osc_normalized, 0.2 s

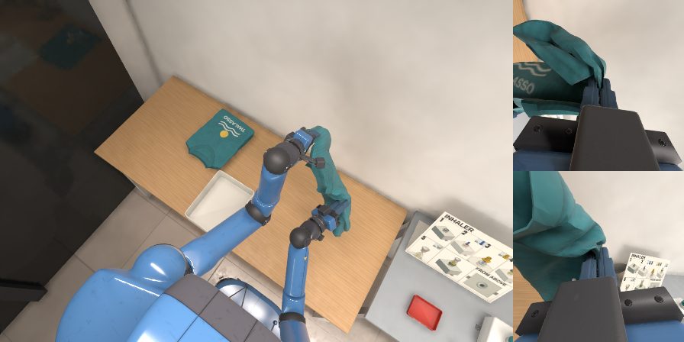R 633 -87 1307, 95 -29 -12, -18 -80 57, 7. L 667 111 1556, 86 -10 -50, 50 -6 86, 7. Base. Camera 149 -31 2388, 34 24 -91, 57 -82 0

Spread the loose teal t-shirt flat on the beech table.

[-0.018, -0.085, 0.130, -0.155, 0.065, 0.085, 0.88, -0.039, 0.056, 0.013, -0.014, -0.041, 0.008, 0.88, 0.000, 0.000, 0.000]
